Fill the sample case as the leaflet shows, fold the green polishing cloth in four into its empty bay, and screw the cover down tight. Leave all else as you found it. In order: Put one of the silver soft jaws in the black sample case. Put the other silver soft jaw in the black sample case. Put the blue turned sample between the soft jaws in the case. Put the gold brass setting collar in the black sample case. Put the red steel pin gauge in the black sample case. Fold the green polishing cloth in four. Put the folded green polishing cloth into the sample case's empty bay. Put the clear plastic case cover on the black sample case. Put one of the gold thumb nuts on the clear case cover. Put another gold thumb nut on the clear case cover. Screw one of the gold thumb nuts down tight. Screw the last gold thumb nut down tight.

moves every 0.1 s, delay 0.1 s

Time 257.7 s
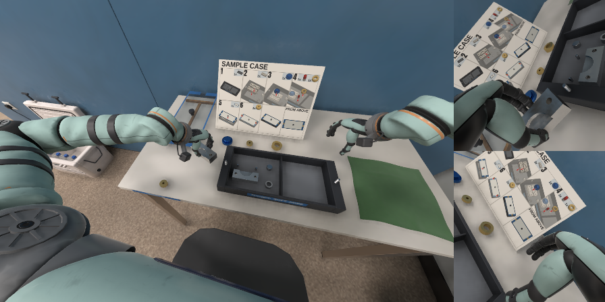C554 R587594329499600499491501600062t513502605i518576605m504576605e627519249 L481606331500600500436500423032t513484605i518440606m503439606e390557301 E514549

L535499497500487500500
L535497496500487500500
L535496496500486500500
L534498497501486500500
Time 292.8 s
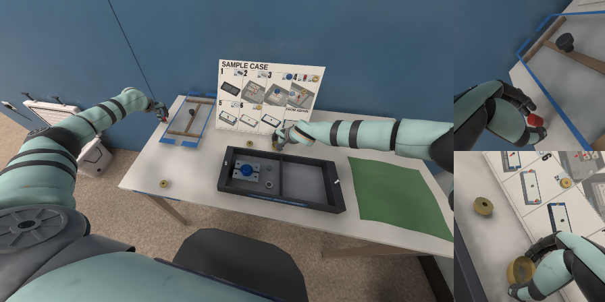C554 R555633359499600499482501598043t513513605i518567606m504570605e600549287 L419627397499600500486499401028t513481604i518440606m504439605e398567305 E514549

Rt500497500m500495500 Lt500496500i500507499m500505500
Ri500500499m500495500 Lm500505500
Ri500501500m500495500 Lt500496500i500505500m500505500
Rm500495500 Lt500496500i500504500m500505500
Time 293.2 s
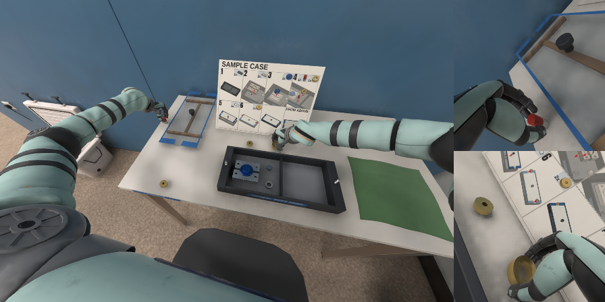C554 R555633359499600499482501598044t513510605i518568605m504567605e600549287 L419627397499600500486499401020t513478604i518446605m504444605e398567305 E514549

Rt500503500i500497500m500499500 Li500504500m500505500
Rt500508499i500494499m500499499 Lt500496500i500505500m500505500
Rt500509499i500494499 Lt500496500i500504500m500505500
Rt500509499i500494500m500497499 Lt500498500i500505500m500503500
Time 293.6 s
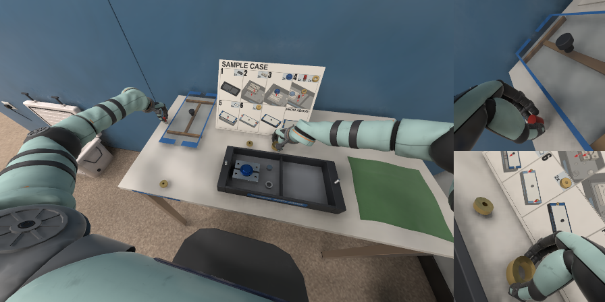C554 R555633359499600499482501598040t513513604i518565605m504565605e600549287 L419627397499600500486499401012t513474604i518450605m504450606e398567305 E514549

Rm500496500 Li499501499m500501499
Lt500494498i499503498m500502498
Rt501507499 Lt500492498
Lt500494498i500502499m500502499
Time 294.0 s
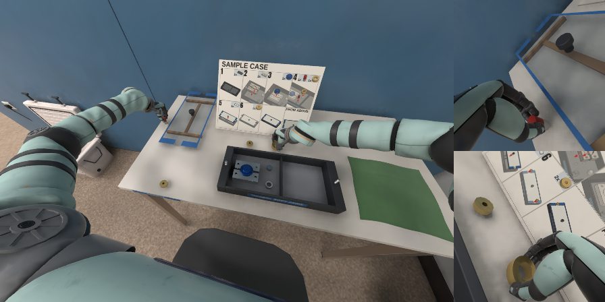C554 R555633359499600499482501598038t512514604i518565605m504564605e600549287 L419627397499600500486499401010t513474604i517452605m504450605e398567305 E514549

hold
hold
R501493498 L501488498
R501486498 L501477498
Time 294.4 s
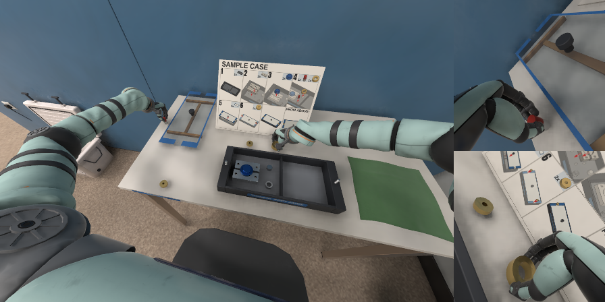C554 R555633359499600499482501598038t513514604i518565605m504564605e600549287 L419626397499600499486499401010t513473604i518451605m504450605e398567305 E514549

R501480498 L501469499501500500500
R500476497 L501465499
R500474498 L500463497
R500473499500500501500 L502465494500501499500
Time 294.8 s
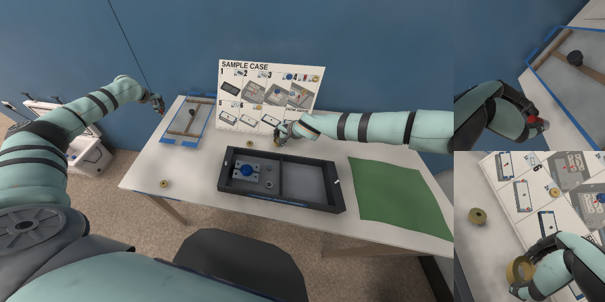C554 R555625358500600499482501598038t513514604i518565605m504564605e602543286 L419613397499600500486500401010t513473604i518451605m504450605e396561304 E514549

R499473496 L510474486500502499500
R498475491 L518483478500504500500
R493482484500499500500 L522490473500505500500
R490490478 L524495471500506500500t500495499i500504499m500503499
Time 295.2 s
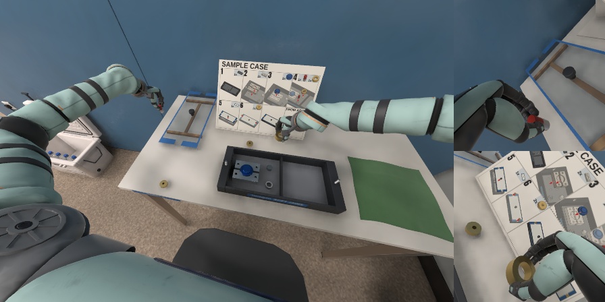C554 R554614356499600499482501598038t513514604i518565605m503564605e604535284 L425604391500600501481501402010t513473604i518451605m504450605e391555301 E514549

R490496474500498500500 L524497471500506500500t500494498
R491498473 L525496471499505499500t500493498m500504499
R491498474500499500500 L525496471499505499500
R490498475500499500500 L524496471500506500500
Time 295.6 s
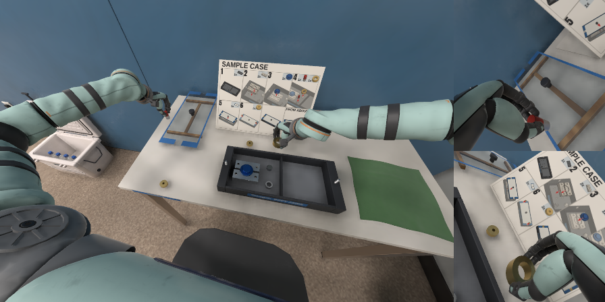C554 R549613345499600499480500598038t513514604i518565605m503564605e606533282 L435603378500600501474501404009t513473604i518452605m503450606e386552296 E514549

R489498475 L524496471499506500500
R490498476499498500500 L524497471499506500500
R491501478 L525497470500506500500
R493504481 L525497470500505499500
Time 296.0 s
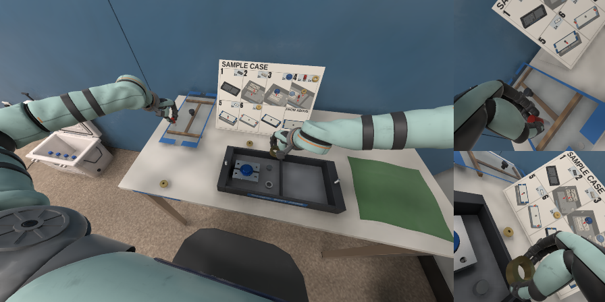C554 R545613335499600499477501597038t513514604i518565605m503564605e608532281 L446602366499600501465501406009t513473604i518452605m503450606e384550294 E514549

R495508485500499500500 L524497472499505499500e501497501
R496512490 L523497474499505500500
R498513494 L520498476500505500500
R499513496 L517500478499504500500
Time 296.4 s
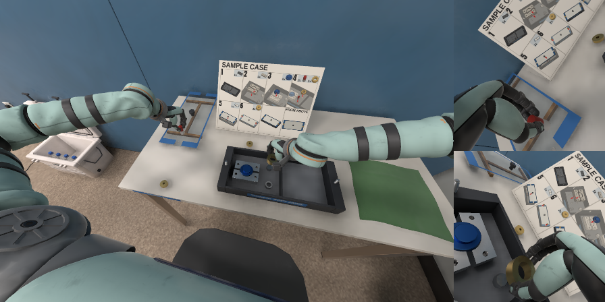C554 R542618330499600499477501597038t513514604i518565605m503564605e608535282 L456601355500600501458501409009t513473604i518452605m503450606e384549294 E514549

R500511497 L515499481499503500500
R501509497 L514498484500503499500t499495499i499502500
R501507497 L512498487500503500500t499496499
R501505498 L510498489500502500500
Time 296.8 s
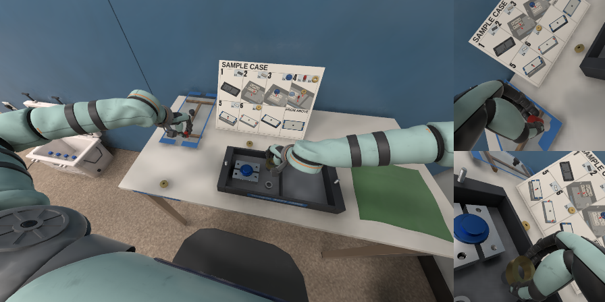C554 R542623329499600499477501597038t513514604i518565605m503564605e607539282 L462602347500600501454501411009t513473604i518452605m503450606e384550294 E514549

R501502498 Li500502499
R500500498 L502498497
hold
hold
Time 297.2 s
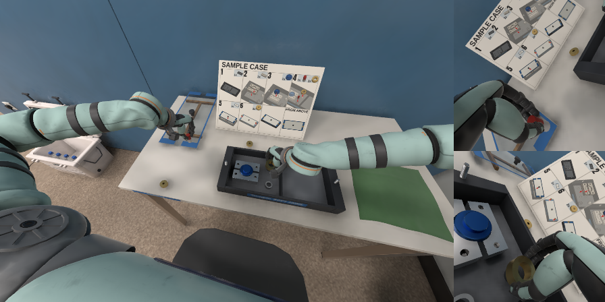C554 R542625329499600499477501597038t513514604i518565605m503564605e607541282 L464602345500600501453501412009t513473604i518452605m503450606e385551295 E514549

R500500500
R500503500
R501505500
R501504500
